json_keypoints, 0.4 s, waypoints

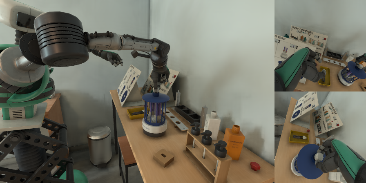R 583 -270 240, -1 0 -100, 66 75 -1, 24, tips 15 30 123, 24 69 125, 7 68 125, -10 40 62, -21 40 56. L 506 54 325, 21 -74 -64, -96 -26 0, 17, tips 15 -25 124, 16 -69 125, 7 -43 74, -10 -40 66, -22 -39 60. Camera 211 -812 442, 42 85 -31, 90 -44 0
{"right": {"points": [584.6, -269.3, 359.8, 568.9, -286.0, 240.0, 597.9, -253.4, 239.6], "thumb": [15.0, 29.7, 123.2], "index": [24.0, 68.6, 125.0], "middle": [6.6, 68.1, 124.5], "ring": [-9.7, 40.3, 61.5], "little": [-20.8, 39.9, 55.6]}, "left": {"points": [481.1, 143.3, 401.8, 488.1, 49.2, 325.5, 523.4, 58.9, 325.5], "thumb": [15.1, -24.6, 123.9], "index": [15.5, -69.1, 125.3], "middle": [6.5, -43.2, 73.8], "ring": [-9.9, -40.3, 65.9], "little": [-21.6, -39.3, 59.6]}}

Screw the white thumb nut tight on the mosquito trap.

{"right": {"points": [584.4, -268.2, 360.5, 570.0, -269.4, 240.5, 598.7, -266.7, 240.5], "thumb": [16.2, 41.0, 120.6], "index": [23.0, 61.6, 123.9], "middle": [5.5, 61.5, 122.8], "ring": [-9.6, 41.2, 57.1], "little": [-21.0, 40.7, 52.5]}, "left": {"points": [482.0, 143.3, 401.5, 489.3, 49.3, 325.1, 524.0, 58.9, 325.2], "thumb": [15.3, -25.2, 123.9], "index": [15.4, -68.8, 125.3], "middle": [5.7, -43.7, 74.0], "ring": [-9.9, -40.3, 65.3], "little": [-21.2, -38.6, 59.0]}}
